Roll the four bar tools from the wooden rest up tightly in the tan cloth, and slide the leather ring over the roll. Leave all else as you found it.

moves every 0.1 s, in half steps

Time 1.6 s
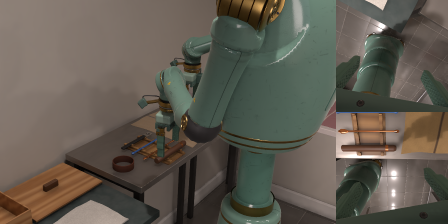C522 R527654654500600500538500592110e591568640 L505652554500600500538500592110e522598483

hold
L498500497500502500500
L487500491499508498500
L470498479497516499500
L448498462496528498500
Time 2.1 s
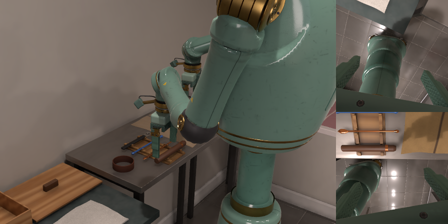C522 R527654655500600500538500592110e591568640 L501652551500600499546501589110e520598482

L429494447495540496500
L410486436494550494500e448490462
L397476425496558493500e441486454
L388466419499564494500e432480448
L382452413500568496500e429472443
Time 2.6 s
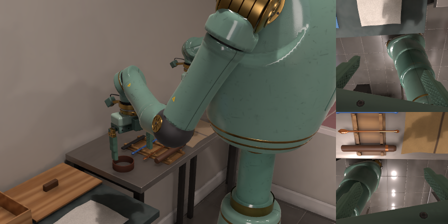C522 R527654654500600500538500592110e591568640 L475646532504600495583500555110e505595471

L381440412501572494500e429464443
L385428414504572495500e432460441
L393422416506572499500e438456442
R502498499 L403418421506568501500e446454444
L418420429506562501500e455456450
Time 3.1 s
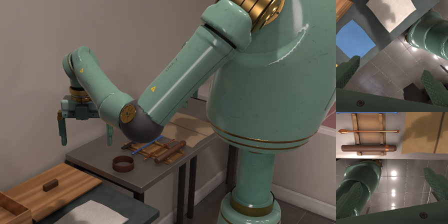C522 R527654654500600500538500592110e591568640 L447627511503600497600497495110e489584455

L435428442504552502500
L450438454505542504500
L464454466504532502500
L482472478501520502500
L494488490
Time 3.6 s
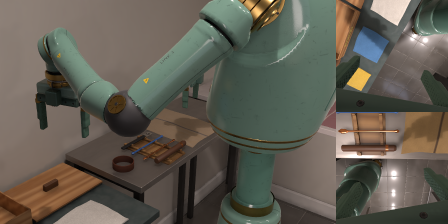C522 R527654654500600500538500592110e591568640 L437614501500600500594500465110e482577447

hold
hold
hold
R496496490497498499500 L500500500
R486490466494490499500
R472478433488478496500
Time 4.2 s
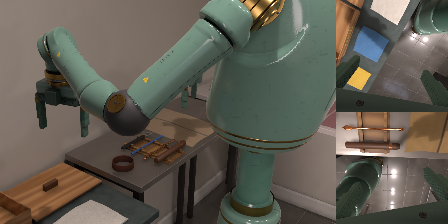C522 R526653650501600497534502594110e591568640 L437614501500600500594500465110e482576447

R458462399482466494500e473516491
R451444373478452495500e464520487
R453426357478438495500e455520485
R460412353481426496500e447520483
R467400360486416500500e442518482
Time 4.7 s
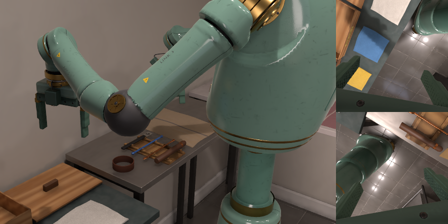C522 R514635616511598484483518597110e581572637 L437614501500600500594500465110e482576447

R474392375492410505500e439514482
R482394396499408510500e439510482
R484402418505412516500e441508481
R484412437509420518500e446504482
R485426453510432520500e453502485
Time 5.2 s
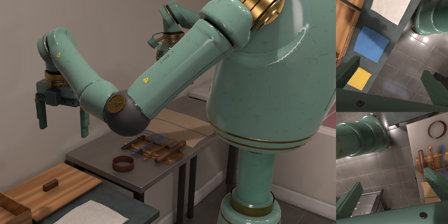C522 R510609593507600495418509557110e567575632 L437614501500600500594500465110e482576447

R486444466511446517500e464500487
R491464478507466512500e476500492
R495480489503484505500e488498496
R501494497501494502500e497500499
hold
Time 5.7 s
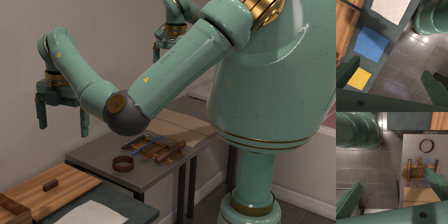C522 R508603589500600501407500538110e561575630 L437614501500600500594500465110e482576447

R500500500
hold
B500499500
B501494498
B503488497
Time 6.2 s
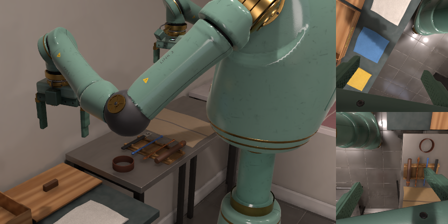C522 R508603590500600501408500538110e562575631 L437614502500600500594500465110e482576448

B505481495
B507475493
B508468491
B509462490
B511457488
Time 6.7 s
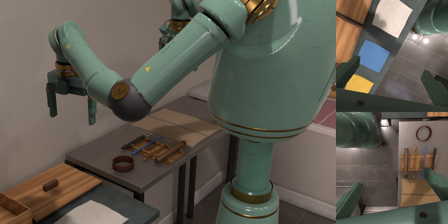C522 R513603608500600501409500541110e567575646 L439614523500600500592500462110e483576465

B512452487
B513448486
B514444485
B514440483
B515437483
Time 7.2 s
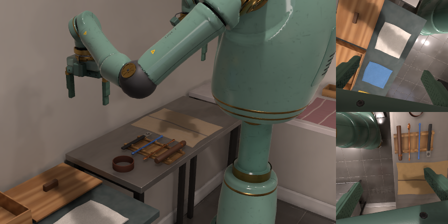C522 R523603641500600501411500546110e579575674 L445615559500600500590500457110e485576498

B516435483
B516434482
B516434482
B516434482
B515435482
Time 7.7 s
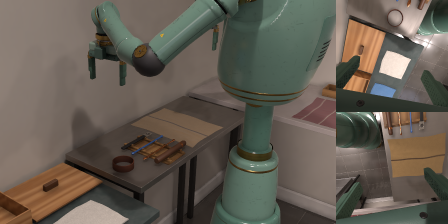C522 R537603678500600501414500552110e595575707 L454614602500600500587500451110e490576538

B515436483
B515439483
B515441484
B514445485
B512449486
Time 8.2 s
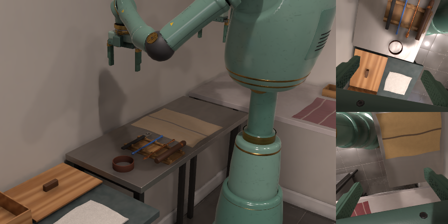C522 R552603711500600500418500557110e612575737 L465614640500600500584500446110e497576574

B511454487
R501498494500500500500 B510459489
B509464491
B508470492
B506477493
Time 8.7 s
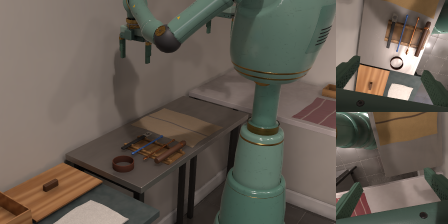C522 R563603731500600500420500560110e624575756 L473614663500600500582500443110e502576598

B504484495
B502490498
hold
hold
hold
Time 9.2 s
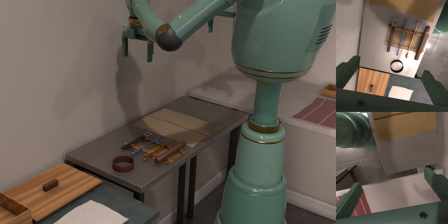C522 R565603734500600500420500560110e627575760 L474614667500600500582500442110e504576603

hold
hold
hold
hold
hold
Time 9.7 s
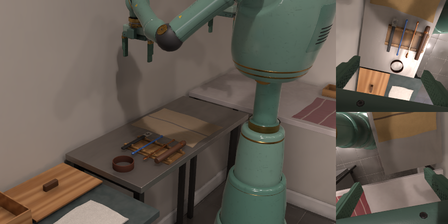C522 R565603734500600500420500560110e627575760 L474614667500600500582500442110e504576603

hold
hold
hold
R502502499e500496504 L502502499
R502508499e501490516 L502508499e490498492
R500516500e500488523 L500516500e483498487
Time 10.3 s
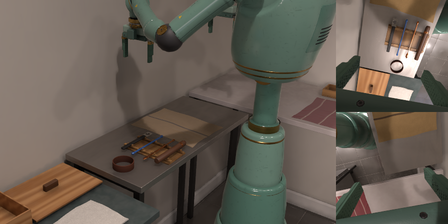C522 R565604734500600500420500560110e627574762 L474615667500600500582500442110e503576602

R500524500e501494525 L499524498e483504487
R500532500e499502522 L500532500e485516491
R500540500e501512521 L500540500e487524491
R502546499e501518516 L502546499e489530493
R502552499e503524512 L500552500e491532494
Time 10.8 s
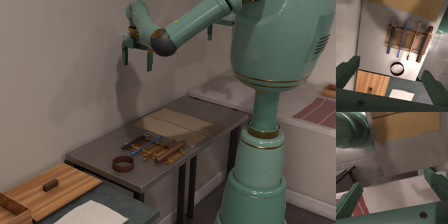C522 R564613734500600500420500560110e627575767 L474625667500600500582500443110e500581600

R500550500e502526511 L502552499e494534494
R500544500e501526509 L500544500e492532495
R500540500e499526510 L500538500e492532495
R502540499e498530508 L499540498e493534497
R502542499e498530508 L502544499e495536496
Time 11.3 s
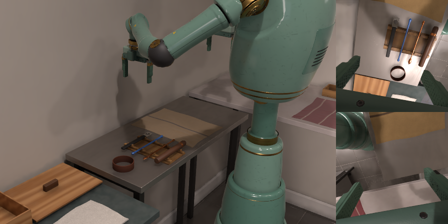C522 R564626734500600500420500560110e627583769 L474637667500600500582500442110e498590599

R502540499e498530508 L502540499e493536497
R500542500e498532508 L500542500e493536497
R500544500e499534506 L500544500e494538499
R500544500e499532506 L500542500e494536499
R500540500e497532507 L502540499e493534497
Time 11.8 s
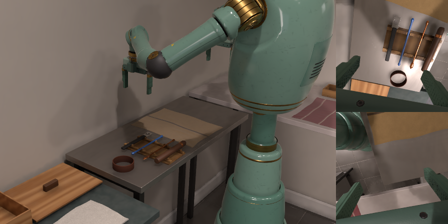C522 R564637734500600500420500560110e626591771 L474648667500600500582500443110e497599598

R502538499e497532507 L502540499e493536497
R502542499e497534507 L500542500e494538499
R500542500e497534507 L500542500e494538499
R500544500e497536507 L500544500e494538499
R500542500e497534507 L502542499e494538499
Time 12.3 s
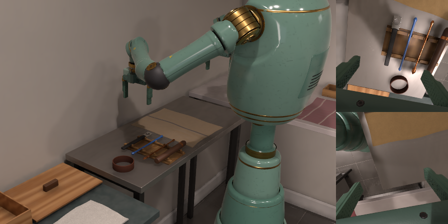C522 R564648734500600500420500560110e625600773 L474660667500600500582500442110e495609598

R502542499e497534507 L502544499e494538499
R502542499e497534507 L500542500e493536497
R500542500e497536507 L500542500e493538500
R500542500e497536507 L500540500e494538499
R500542500e497536507 L502542499e494538499
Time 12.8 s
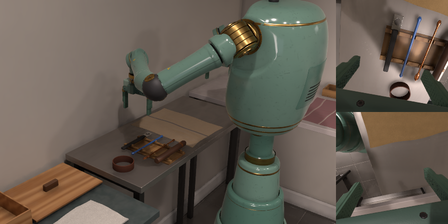C522 R564660734500600500420500560110e625609775 L474671667500600500582500443110e493619597

R500540500e495534508 L502540499e492536498
R502542499e495536508 L500542500e492536498
R502542499e495536508 L500542500e492538498
R500542500e495536508 L500544500e492538498
R500544500e495534508 L502544499e492538498
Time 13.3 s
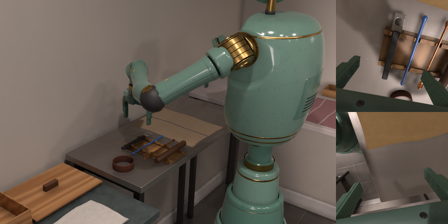C522 R564671734500600500420500560110e623619776 L474683667500600500582500443110e491629596

R502542499e494532509 L500540500e492534498
R502538499e494530509 L500536500e489532497
R500532500e492528510 L501532497e489530497
R500526500e492522510 L502526499e489526497
R500516500e494510509 L500516500e490514499
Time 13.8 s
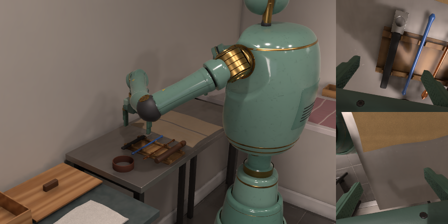C522 R564680734500600500420500560110e622626779 L474692667500600500582500442110e489637596

R502508499e496500505 L500508500e494502499
hold
hold
hold
hold
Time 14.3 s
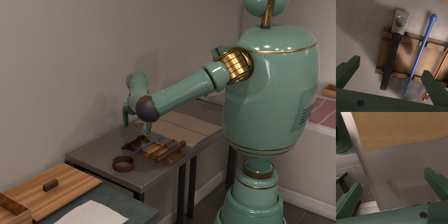C522 R564681734500600500420500560110e621626779 L474693667500600500582500442110e488637596

L500502500500500500461
L502516503500502500500
L503532508500502500460
L501542509500502500481
L503544508
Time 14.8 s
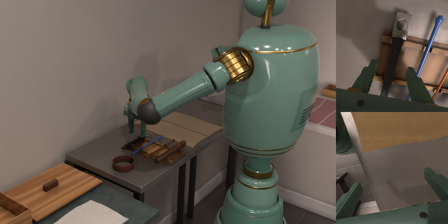C522 R564681734500600500420500560110e621626779 L474699668500600500581499441052e489640597

L502544503
L500538500
L500522500
hold
hold
L502500499500502500460
